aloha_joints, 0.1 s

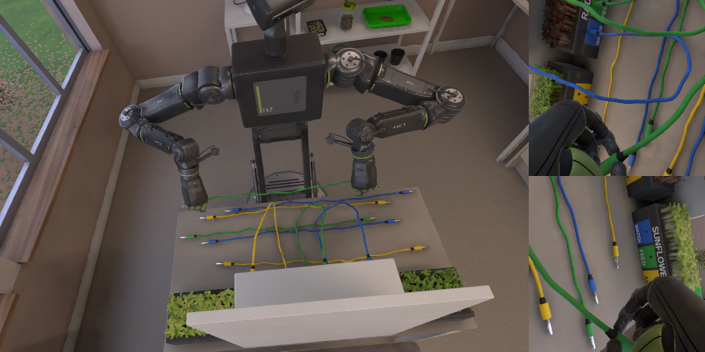R joints -7 71 -2 142 46 -84 11, 325 -340 149, -3 -46 -89, 85 45 -26, 2, tips 19 34 106, 18 57 108, 7 45 63, -10 42 56, -22 41 51. L joints 65 63 -74 142 52 -98 39, 333 254 167, -13 48 -87, -86 38 34, 1, tips 18 -35 105, 18 -57 108, 6 -45 62, -10 -42 56, -22 -42 51. Torso joints 460. Base. Camera 830 -43 1035, -56 -4 -83, 7 99 -10
[1.138, 1.095, -1.283, 2.477, 0.910, -1.708, 0.678, 0.01, 0.018, -0.035, 0.105, 0.018, -0.057, 0.108, 0.006, -0.045, 0.062, -0.010, -0.042, 0.056, -0.022, -0.042, 0.051, -0.115, 1.245, -0.032, 2.485, 0.798, -1.473, 0.186, 0.02, 0.019, 0.034, 0.106, 0.018, 0.057, 0.108, 0.007, 0.045, 0.063, -0.010, 0.042, 0.056, -0.022, 0.041, 0.051, 0.460, 0.000, 0.000, 0.000]

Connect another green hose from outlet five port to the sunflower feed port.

[1.208, 1.063, -1.235, 2.470, 1.000, -1.689, 0.538, 0.00, 0.020, -0.050, 0.098, 0.022, -0.040, 0.096, 0.006, -0.045, 0.062, -0.011, -0.042, 0.057, -0.021, -0.041, 0.052, -0.109, 1.285, 0.024, 2.470, 0.909, -1.380, 0.050, 0.00, 0.020, 0.051, 0.096, 0.023, 0.039, 0.097, 0.007, 0.044, 0.063, -0.010, 0.043, 0.056, -0.022, 0.041, 0.051, 0.460, 0.000, 0.000, 0.000]
